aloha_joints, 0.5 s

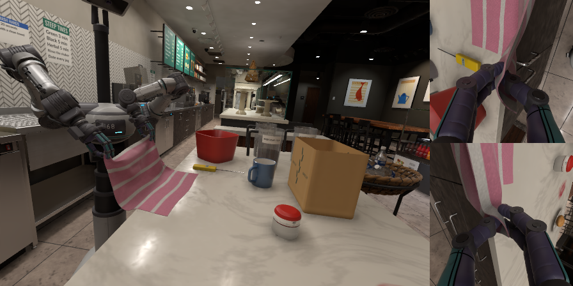R joints 143 14 21 96 18 -18 -59, 445 -72 1007, 50 50 -71, 50 50 71, 0, tips 0 -4 97, 8 3 98, -8 1 98. L joints 135 22 72 130 99 92 -38, 277 105 1005, 45 36 -82, -58 -58 -58, 0, tips 0 2 96, 8 -1 97, -8 -3 98. Torso joints 279. Camera 1007 -164 1176, -76 61 -22, 61 79 8
[2.353, 0.391, 1.254, 2.260, 1.731, 1.611, -0.668, 0.00, 0.000, 0.002, 0.096, 0.008, -0.001, 0.097, -0.008, -0.003, 0.098, 2.501, 0.250, 0.368, 1.671, 0.316, -0.314, -1.026, 0.00, 0.000, -0.004, 0.097, 0.008, 0.003, 0.098, -0.008, 0.001, 0.098, 0.279]

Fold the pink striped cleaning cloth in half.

[2.287, 0.546, 1.090, 2.244, 1.484, 1.560, -0.809, 0.00, 0.000, -0.016, 0.085, 0.008, 0.013, 0.089, -0.008, 0.014, 0.090, 2.282, 0.182, 0.469, 1.447, 0.324, -0.260, -1.048, 0.00, 0.000, 0.016, 0.085, 0.008, -0.015, 0.089, -0.008, -0.016, 0.089, 0.279]
